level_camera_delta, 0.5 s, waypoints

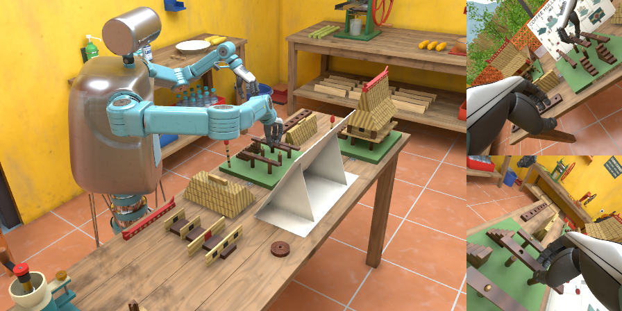R 115 767 1423, -1 100 0, 60 1 80, 13, tips 15 31 124, 24 59 126, 6 59 125. L 27 705 1743, 0 100 1, -87 0 50, 27, tips 16 -26 124, 24 -68 126, 6 -68 125. Base. Camera 1641, -2 50 87, 100 5 0

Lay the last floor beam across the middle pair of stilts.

R503513502500501499487t501514496i499493498m500493497 L500500500500500500500t500499500i500500500m500500500
